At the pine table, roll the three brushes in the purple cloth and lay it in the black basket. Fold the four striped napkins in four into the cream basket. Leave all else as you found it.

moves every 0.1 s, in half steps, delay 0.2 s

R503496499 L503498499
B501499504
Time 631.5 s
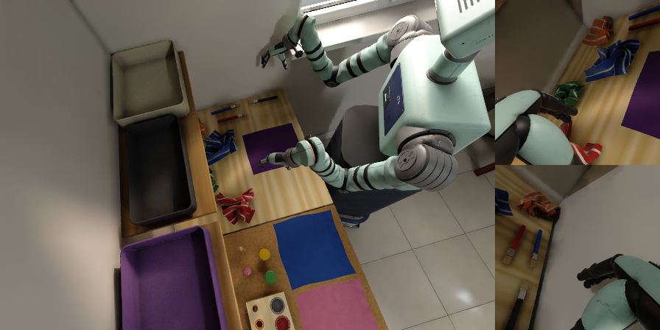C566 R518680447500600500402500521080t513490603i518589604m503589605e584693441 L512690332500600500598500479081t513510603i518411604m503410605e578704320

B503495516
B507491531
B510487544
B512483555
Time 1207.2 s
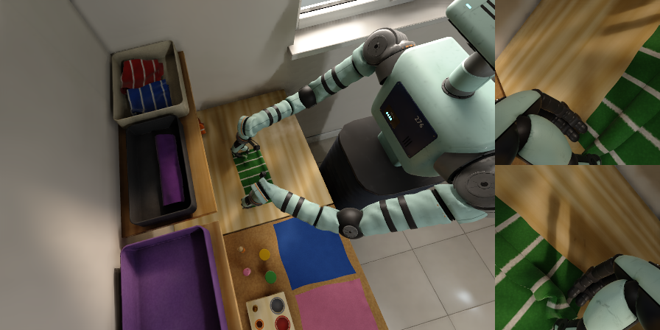C566 R479731366529595506407530480026t513520604i518559606m503559606e550685406 L489730307530595506594470517026t513480604i518441605m503441605e565671275

R497468501497496508500 L499468496499502508500
R497470501499496508500 L499470496499502508500
R498480499 L501482496
hold
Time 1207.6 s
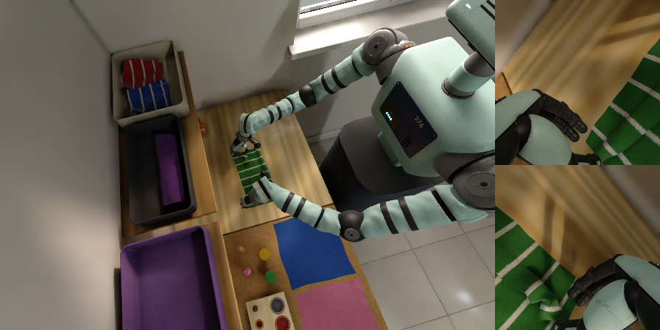C566 R478726366525597506406526477026t513520604i518559606m503559606e550685408 L488726307526597505595474517026t513480604i518441605m503441605e565671273

L502496501
hold
hold
hold
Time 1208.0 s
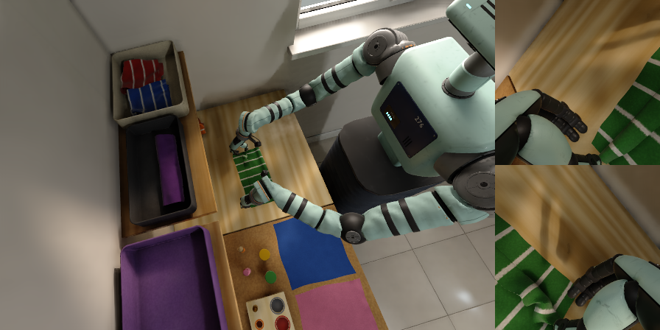C566 R477724366523597506406524476026t513520604i518559606m503559606e550685408 L488724306524597504596476516026t513480604i518441605m503441605e566671272

R510500491495492509500 L505500510501506511500e505502491
R515502480492484518500 L507502522500512519500e513512486
R518502479491482520500 L511502525499514523500
R516502478491482520500 L512504527499514523500
R515502475491482520500 L510502527499514521500
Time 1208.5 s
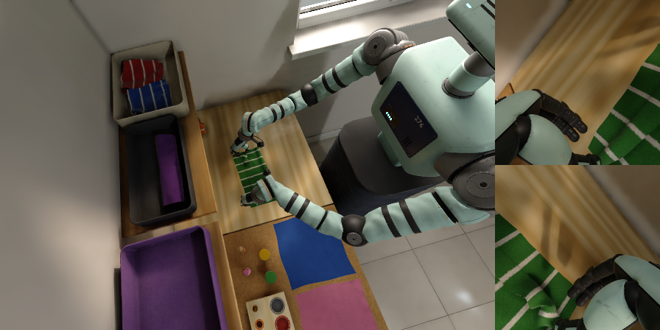C566 R478725364516599504406517470026t513520604i518559606m503559606e553686410 L488724308517599503598483512026t513480604i518441605m503441605e567673270

R516504478491484520500 L511504525499514521500
R516506478489482520500 L510504527501514522500
R516506478489482520500 L510504527501514522500
R516504478491482520500 L510504527499516523500
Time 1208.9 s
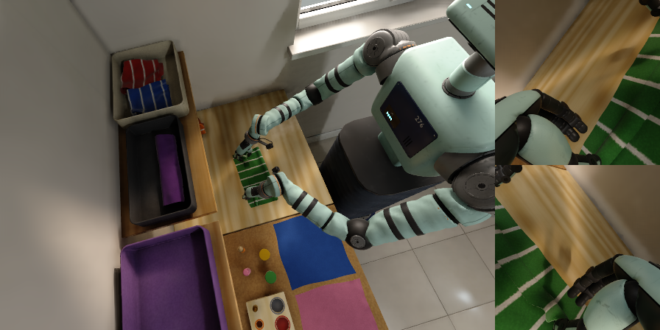C566 R481726359500600499410500457026t513520604i518559606m503559606e559690414 L490726314500600501600500501026t513480604i518441605m503441605e571677268

R515504480492484518500 L509506524499514521500
R508508488494490511500 L506508515500508513500
R499512496 L501512504
R496514499 L498514499
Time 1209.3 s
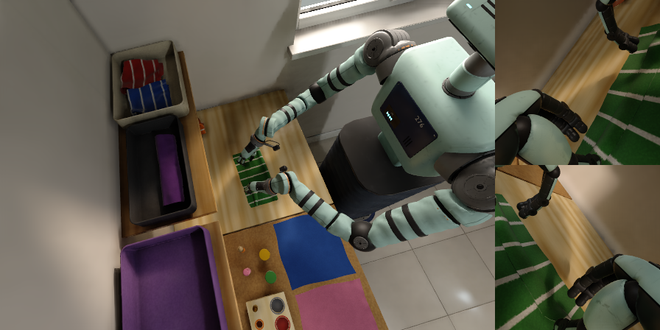C566 R483728354486599491417484446026t513520604i518559606m503559606e564692418 L491727320484599501598516490026t513480604i518441605m503441605e575680267

R496512499 L496512499
R501506498
R503500499
hold
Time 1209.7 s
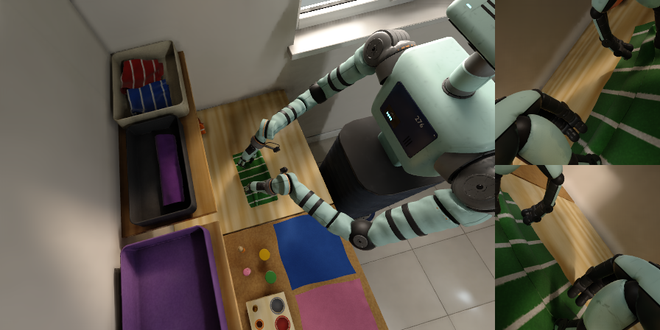C566 R483732353485598490418482445026t513520604i518559606m503559606e564692417 L490731321483598501598517489026t513480604i518441605m503441605e575681268

hold
R499498497 L499498497
R494498498 L493500496
R491498497 L489500496
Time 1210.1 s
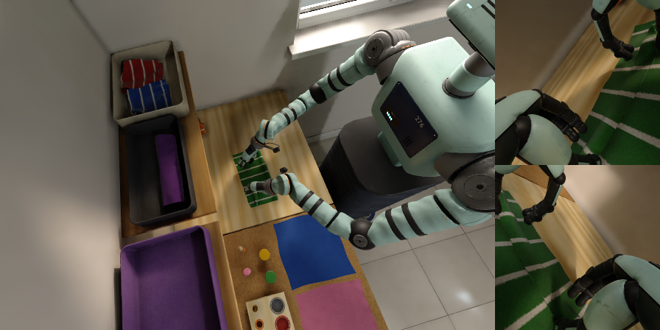C566 R483732353485598490418482445026t513520604i518559606m503559606e564692417 L490731321483598501598518489026t513480604i518441605m503441605e575681268

R487498496 L489496496
R487496496 L489496496
R487496496 L487496496
R489496496 L487496496
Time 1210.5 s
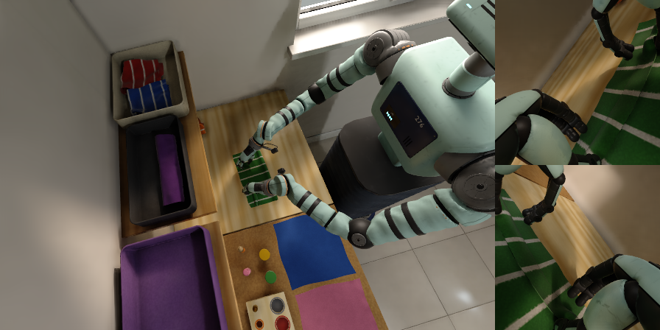C566 R480732353485598490418482445026t513520604i518559606m503559606e562691416 L488731320483598501598517489026t513480604i518441605m503441605e574680269

R489496496 L489496496
R487496496 L489496496
R486496497 L488496498
R489496496 L487498496
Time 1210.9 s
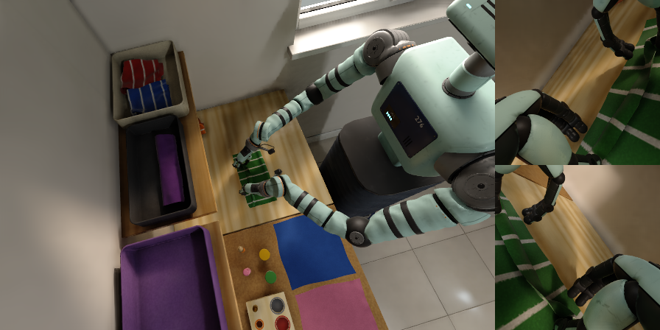C566 R477732352485598490418482445026t513520604i518559606m503559606e559690414 L485731319483598501598517489026t513480604i518441605m503441605e572678270

R489498496 L487498496
R487496496 L489496496
R487496496 L489496496
R487496496 L487496496
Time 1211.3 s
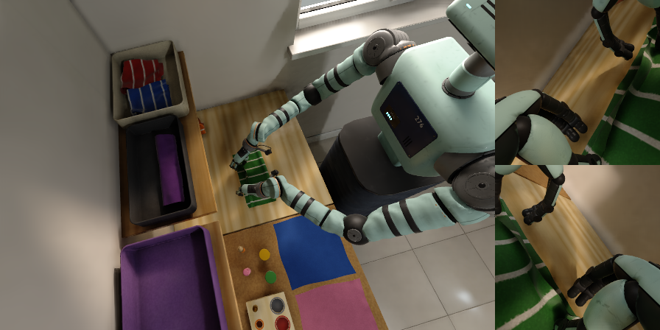C566 R474733351486598490418482445026t513520604i518559606m503559606e556688413 L481731319483598501598517489026t513480604i518441605m503441605e570676272

R487494496 L487494496
R487486496 L487486496
R487480496 L487480496
R484476497 L485478495e483480501
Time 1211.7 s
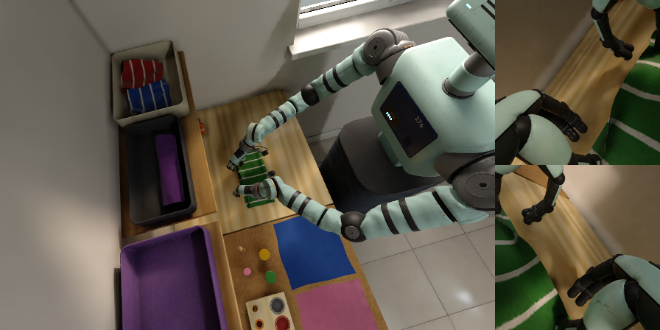C566 R471732350486598490418482445026t513520604i518559606m503559606e553687411 L478731318483598501598517489026t513480604i518441605m503441605e568674274

R486478497 L487478496e483480501
R492486497 L493486496e491488501
Le497494503
hold
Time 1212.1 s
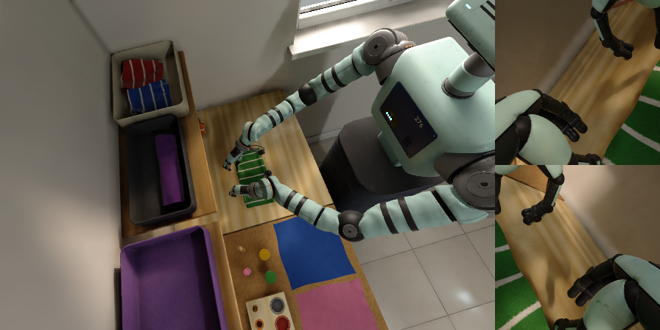C566 R467729349486598490418482445026t513520604i518559606m503559606e550684410 L474727317483598501598517489026t513480604i518441605m503441605e565671273

L504496501
hold
hold
R509490505500504500500 L519480487501504498500
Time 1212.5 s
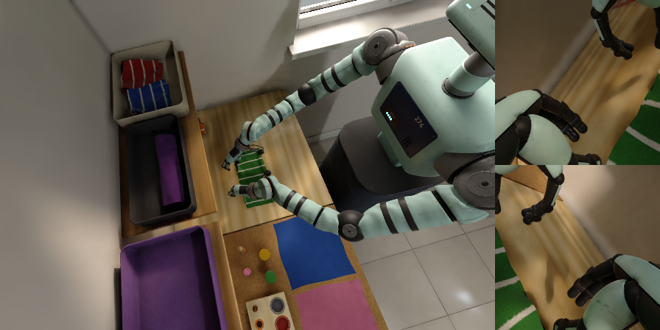C566 R466728349485598490418482445026t513520604i518559606m503559606e550684409 L474727317483598501598517489026t513480604i518441605m503441605e564670274

R513484511500508500500 L535462478500508494500
R514482513500508500500 L541456474500510494500
R514484515500508500500 L541458472500510494500
R515488518500508500500 L552466465498510493500
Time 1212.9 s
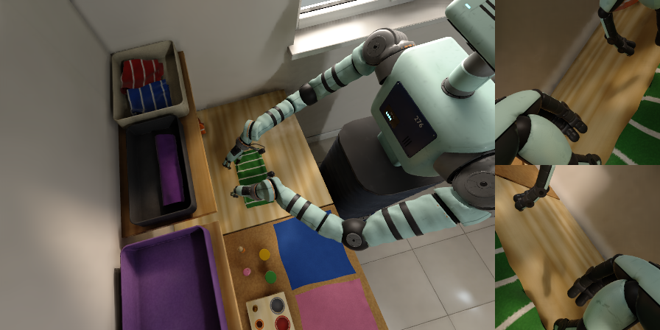C566 R468726351485598490416482448026t513520604i518559606m503559606e551685410 L478722314485599502598515486026t513480604i518441605m503441605e566671267

R516494520502508501500 L563474458498510493500
R516494520501506498500 L571478452498510493500
R516494522501506498500 L574478451498512493500
R516494522503506499500 L571478452500512494500
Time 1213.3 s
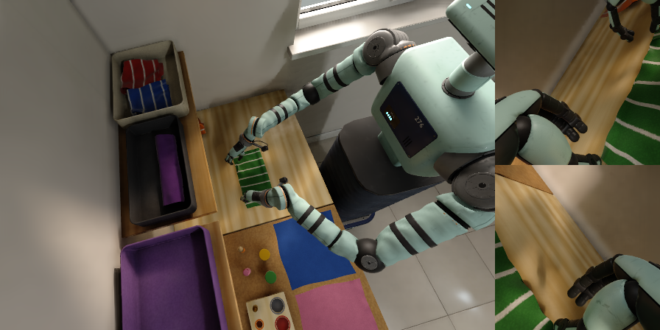C566 R471725355485598492413483453026t513520604i518559606m503559606e555687413 L490716306489599502597511478026t513480604i518441605m503441605e572671253

R518496523501506498500 L571478452500510494500e544474433
R516496522500506500500 L571478452498510493500
R516496522500506500500 L570478454498512493500
R516494520501506498500 L570478454498512493500
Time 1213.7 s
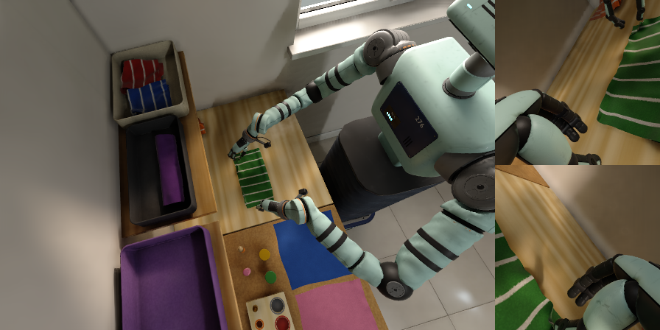C566 R474724360486599493411484457026t513520604i518559606m503559606e559689416 L506711295493600502595507470026t513480604i518441605m503441605e583668238

R518494521501506498500 L570480454498510493500
R516494522501506498500 L571480452498510493500
R514496522501506498500 L568480455498510493500
R508496513 L543486474499508496500
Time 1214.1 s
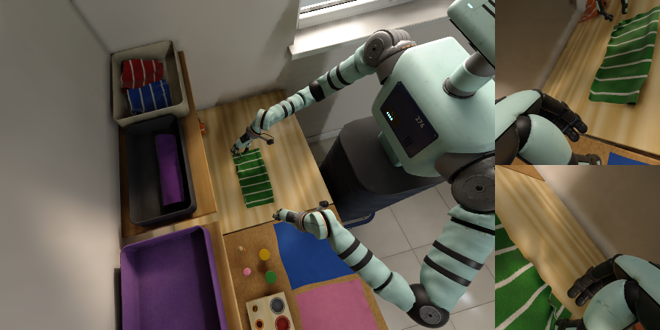C566 R477723365486599494409485461026t513520604i518559606m503559606e563690419 L521707285497600500593503463026t513480604i518441605m503441605e594661225

R504498506 L515494492
hold
hold
hold
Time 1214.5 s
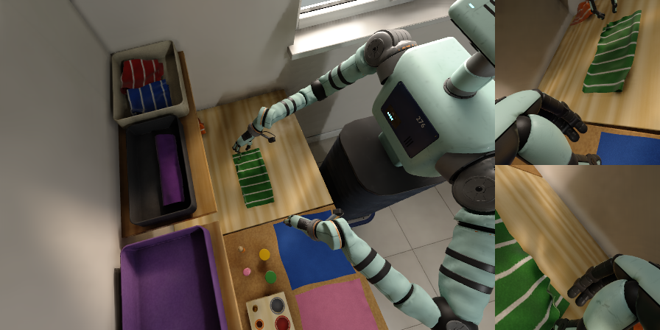C566 R479723367487599494408485463026t513520604i518559606m503559606e564691421 L529705280499600500591501459026t513480604i518441605m503441605e602655219

hold
R499506496499506502500
R494518492499512504500
R493522489499514504500
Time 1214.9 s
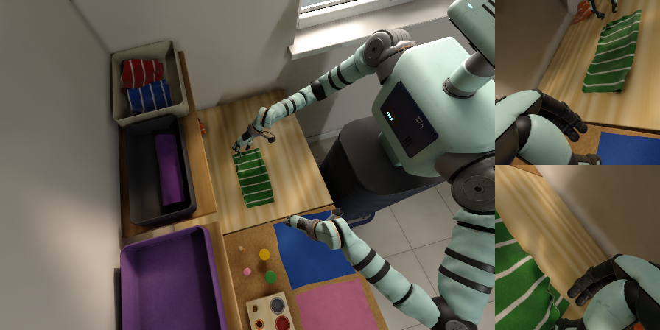C566 R479723367487599494408486463026t513520604i518559606m503559606e564691421 L528705280500600500591500459026t513480604i518441605m503441605e602654219

R492522491499512504500
R491518495501508504500
R492514499
R493514502
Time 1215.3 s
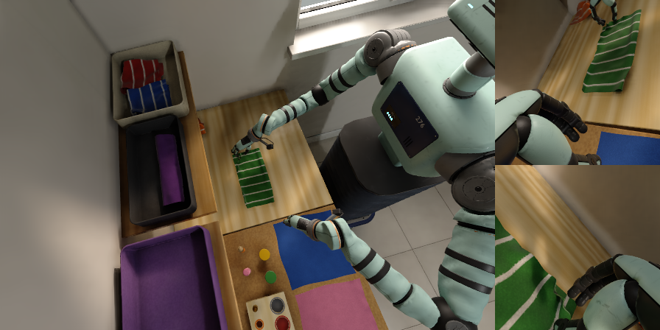C566 R476729365483598495405483472026t513520604i518559606m503559606e566693416 L528705280500600500591500459026t513480604i518441605m503441605e602654219

R493512502
R491506501
R487500500
R487496500
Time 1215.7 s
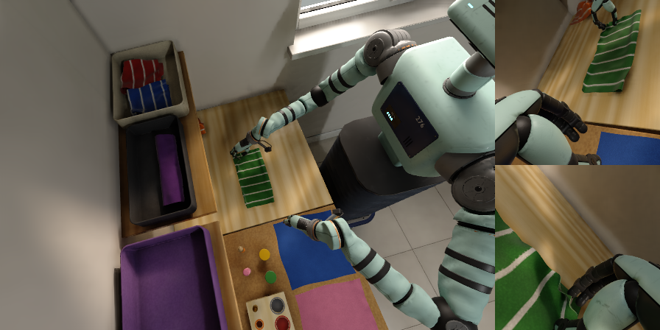C566 R474732365483598495405482473026t513520604i518559606m503559606e565693414 L528705280500600500591500459026t513480604i518441605m503441605e602654219

R489496502
R487496502
R487496500
R489498501
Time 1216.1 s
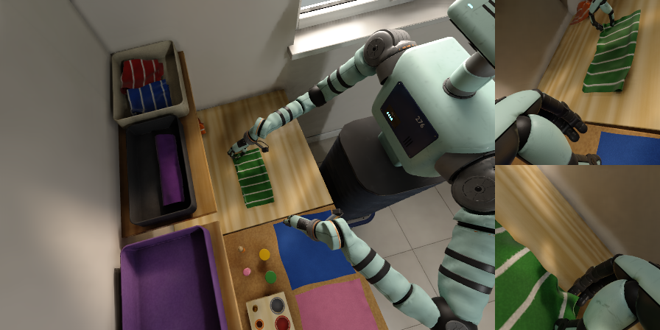C566 R472732365483598495405482473026t513520604i518559606m503559606e562692413 L528705280500600500591500459026t513480604i518441605m503441605e602654219

R489496501
R487496500
R487498500
R489498501
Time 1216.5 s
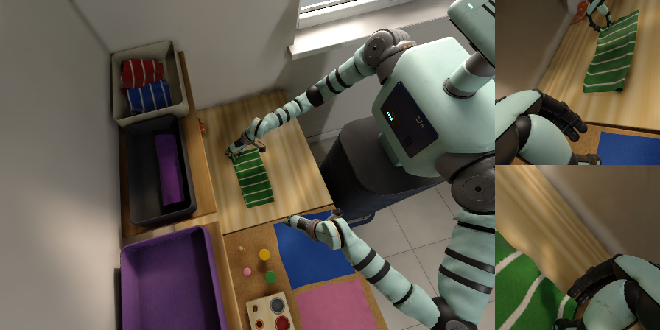C566 R468732364483598495405482473026t513520604i518559606m503559606e560690412 L528705280500600500591500459026t513480604i518441605m503441605e602654219

R489496501
R487496502
R487496502
R487488500
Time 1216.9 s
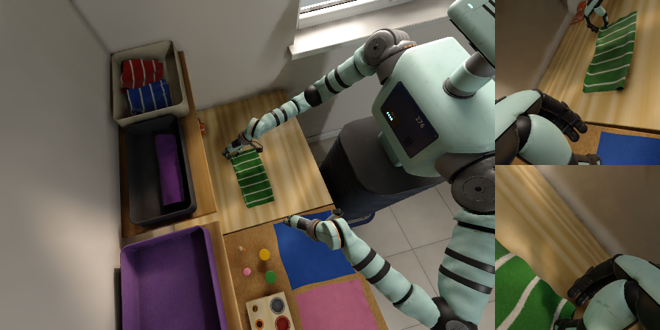C566 R465732364483598495405482473026t513520604i518559606m503559606e557689411 L528705280500600500591500459026t513480604i518441605m503441605e602654219

R489480496
R489478496
R489476496498498499500
R501476492501486498500
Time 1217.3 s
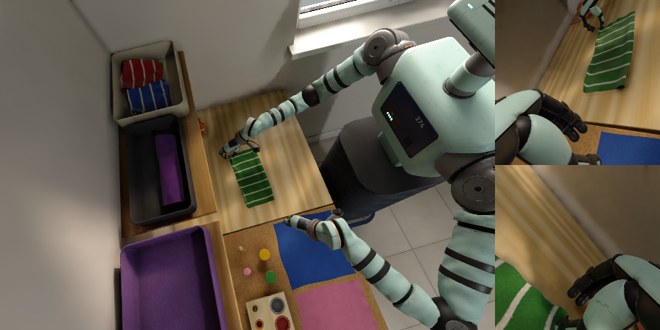C566 R462730364483598495405482473026t513520604i518559606m503559606e554687410 L528705280500600500591500459026t513480604i518441605m503441605e602654219

R515480486501476498500e486486523
R520480484501472498500e487486527
R523480482501470496500
R523480482501468496500
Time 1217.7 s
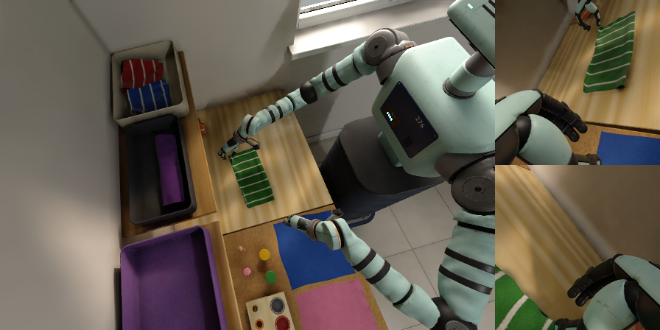C566 R463726361484599494409483462026t513520604i518559606m503559606e552685412 L528705280500600500591500459026t513480604i518441605m503441605e602654219

R522480484501468496500
R523480482501470496500
R523480482501470496500
R520480484501470496500
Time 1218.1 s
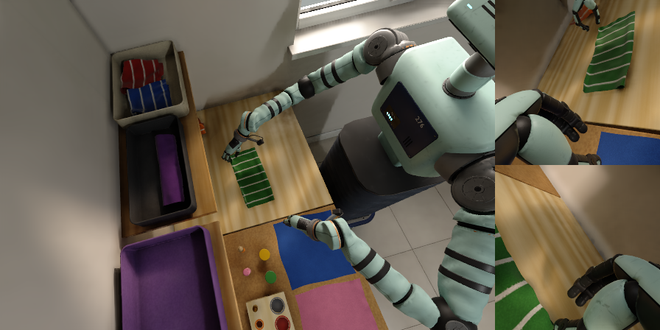C566 R467722357488599492420486441026t513520604i518559606m503559606e549682417 L528705280500600500591500459026t513480604i518441605m503441605e602654219

R521480482501470496500
R524484485503470497500
R523488487503472497500
R522490486503472497500
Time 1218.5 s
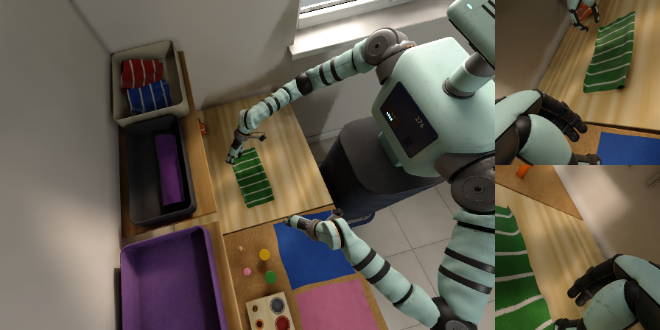C566 R472719354492599492435489424026t513520604i518559606m503559606e547679419 L528705280500600500591500459026t513480604i518441605m503441605e602654219

R522492486505472497500
R523492489505474497500
R523492489506474496500
R523492487506472496500
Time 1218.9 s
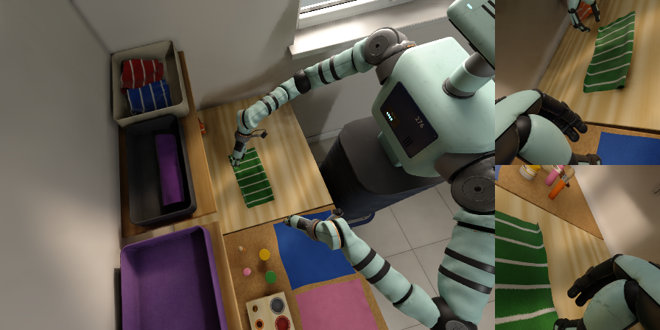C566 R477717351496600494453493412026t513520604i518559606m503559606e544676419 L528705280500600500591500459026t513480604i518441605m503441605e602654219

R523490487503472497500
R523492487503474497500
R521492488505476497500
R513492494503484499500
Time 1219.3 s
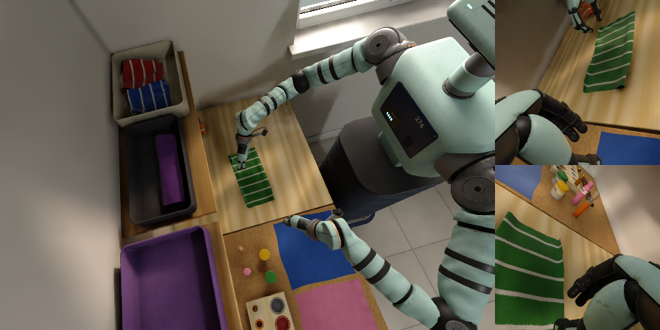C566 R481716348499600497472497404026t513520604i518559606m503559606e542674418 L528705280500600500591500459026t513480604i518441605m503441605e602654219

hold
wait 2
R502498501
hold
hold
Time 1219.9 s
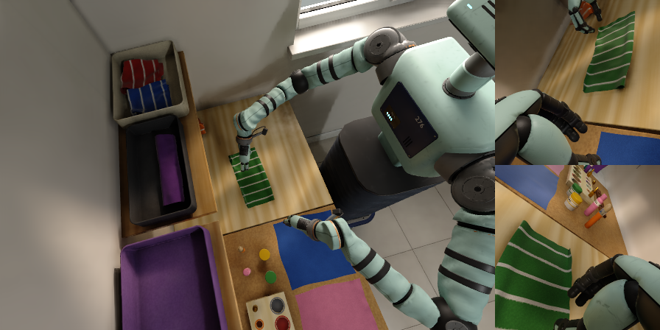C566 R483716347500600499481499402026t513520604i518559606m503559606e540673417 L528705280500600500591500459026t513480604i518441605m503441605e602654219

R501498503
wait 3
R504506493500488500500t500494501i500505500m500505500
R507516485500474500500i500506500m500506500
R508518484500470500500t500494500
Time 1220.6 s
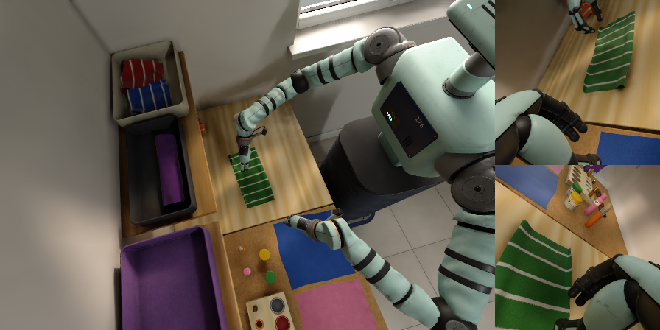C566 R483716347500600499482499402026t513520604i518559606m503559606e540673416 L528705280500600500591500459026t513480604i518441605m503441605e602654219

R508516484500470500500
R508516484500470500500
R509516486500470500500
R507518492500474500500
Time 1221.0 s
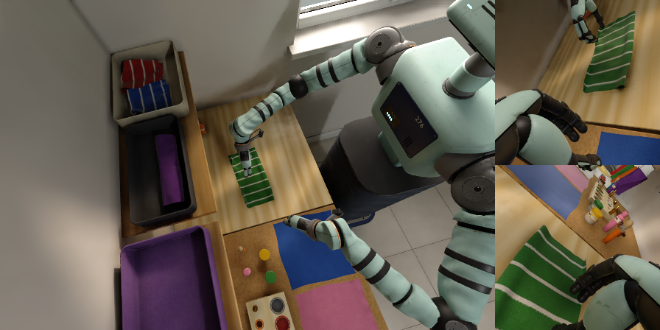C566 R484721343501600499505499400038t513514605i518565606m503565606e538672410 L528705280500600500591500459026t513480604i518441605m503441605e602654219

R505520497502478501500
R504522499501480503500
R504522499499482502500
R503518499500490500500
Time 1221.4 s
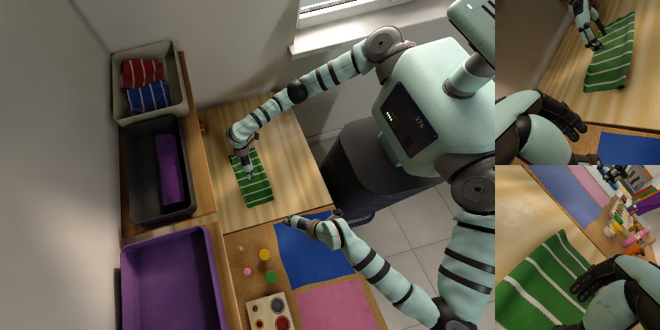C566 R485726341501600500525499403038t513514604i518565606m503565606e536670402 L528705280500600500591500459026t513480604i518441605m503441605e602654219

R502516501
R504516501
R501514503
R501514503
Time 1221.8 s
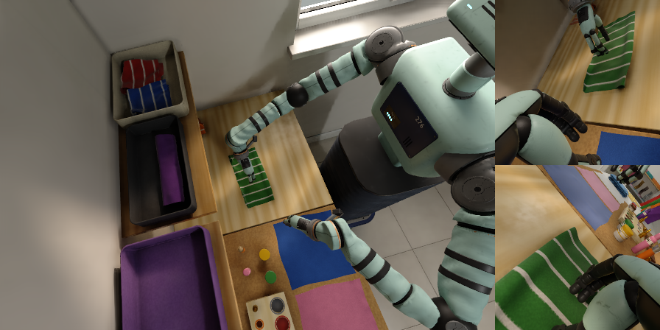C566 R485731341501600499531499405039t513514604i518565606m503565606e536670397 L528705280500600500591500459026t513480604i518441605m503441605e602654219

R504512501
R502506501
Rm500501500
Ri500501500
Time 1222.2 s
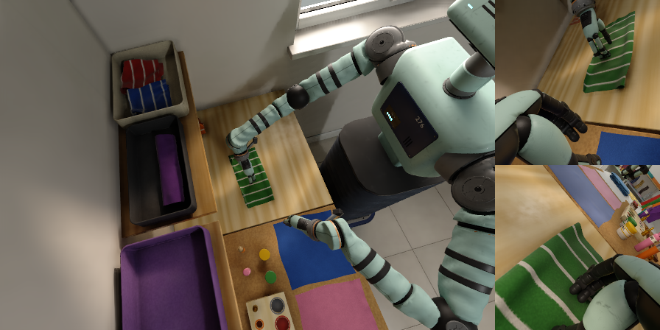C566 R485733340500600499531499405038t513513604i518564605m503564605e536670395 L529705280500600500591500459026t513480604i518441605m503441605e602654219

hold
Rt500503500i500497500m500498500
R503504503t500505500i500495500m500496500
Rm500495500
Rt500505500i500495500m500495500
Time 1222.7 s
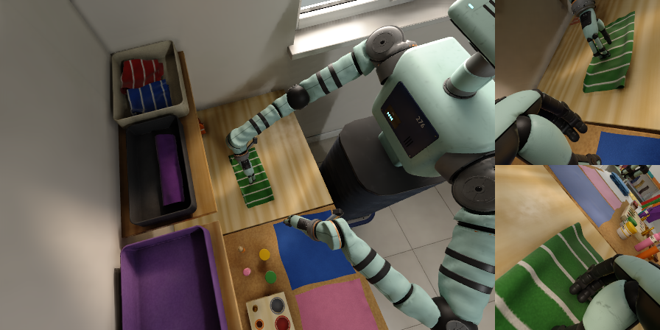C566 R485733340500600499531499405038t513513604i518564605m504564605e536669394 L529705280500600500591500459026t513480604i518441605m503441605e602655219

Rt500505500i500495500m500495500
Ri500495500m500495500
Rt500505500i500494500m500495500
Rt500505500i500494500m500495500
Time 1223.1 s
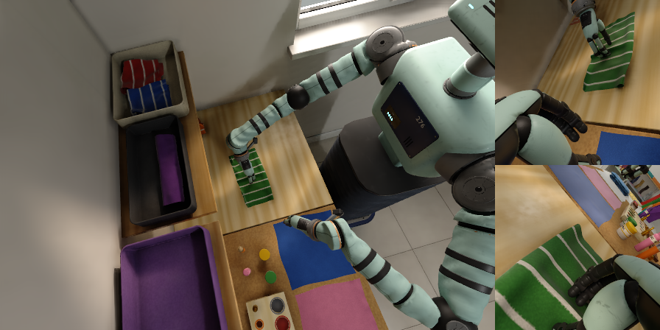C566 R485733340500600499531499405029t513517604i518559605m504558605e536670395 L529705280500600500591500459026t513480604i518441605m503441605e602655219

Rt500505500i500494500m500495500
Rt500505500i500494500m500495500
Rt500506500i500494500m500495500
Rt500506500i500494500m500495500
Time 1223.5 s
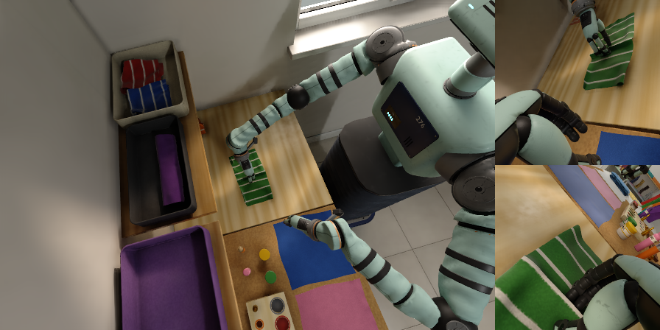C566 R485733340500600499531499405020t512520605i518554606m504552605e536670395 L529705280500600500591500459026t513480604i518441605m503441605e602655219

Rt500506500i500494500m500495500
Rt500506500i500493500m500495500
Rt500507500i500493500m500495500
Rt500507500m500495500
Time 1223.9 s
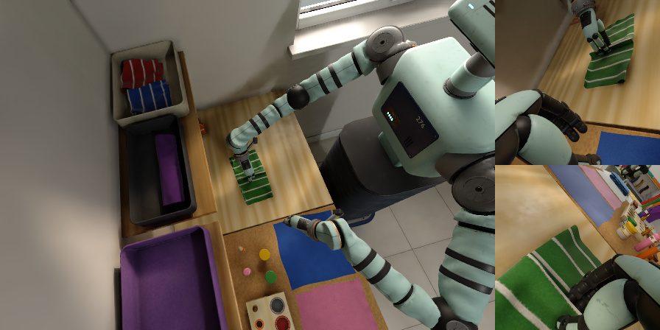C566 R485733340500600499531499405010t512525605i518548606m504547605e536669395 L529705280500600500591500459026t513480604i518441605m503441605e602655219

Rt500503499i500498499m500494500
Rm500494499
Rt501509497i499494498m500498498
Rt501514496i499492497m500498498
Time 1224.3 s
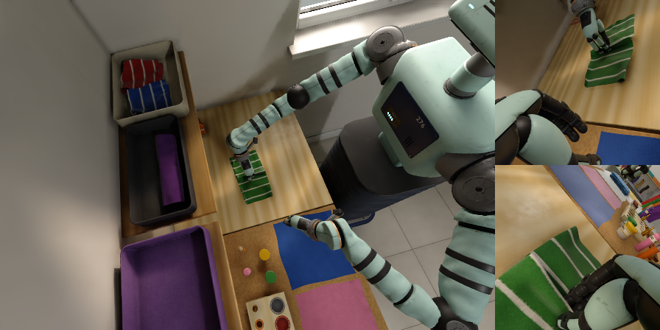C566 R485733340500600499531499405005t512526606i518545606m503542606e536669395 L529705280500600500591500459026t513480604i518441605m503441605e602655219

Rt502517496i499490497m500498498
hold
hold
hold
hold
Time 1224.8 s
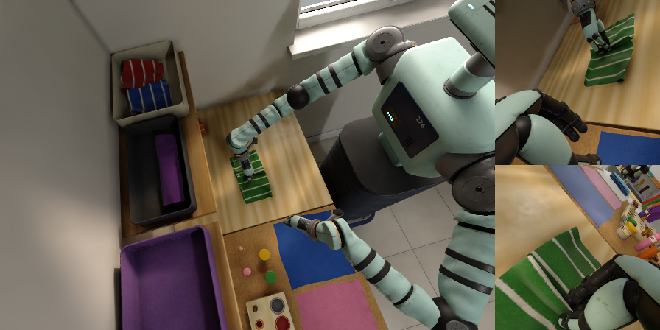C566 R485733340500600499531499405003t512528605i518545606m503543605e536669395 L529705280500600500591500459026t513480604i518441605m503441605e602655219

R503496505
R503488505
R501480503m501496498
R502474501
R504474501
